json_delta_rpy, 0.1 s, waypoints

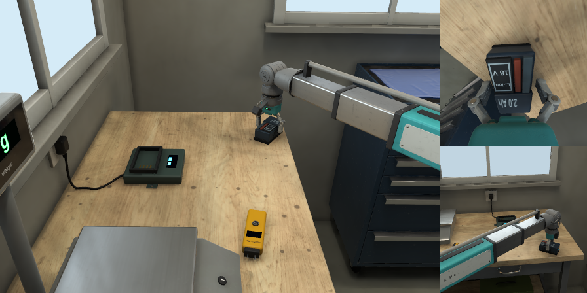R 512 -612 27, 0 0 -100, 83 -56 0, 70. Camera 689 529 629, -1 -86 -51, -100 0 1

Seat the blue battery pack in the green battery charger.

{"arm": {"position": {"x": 0.0, "y": 0.0, "z": 0.7}, "grip": 0.43}}
